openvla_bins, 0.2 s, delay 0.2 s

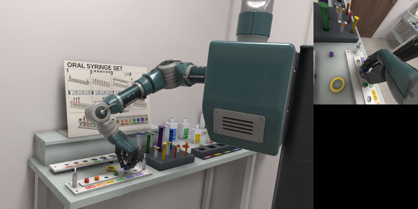R -113 217 946, -11 95 31, 99 10 5, 5, tips 15 38 124, 24 57 125, 7 58 125, -10 42 56, -22 42 51. Base. Camera 411, 10 -98 -15

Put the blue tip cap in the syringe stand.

129 131 128 127 128 124 0 128 128 128 128 128 128 128 128 128 128 128 128 128 128 128 128 128 128
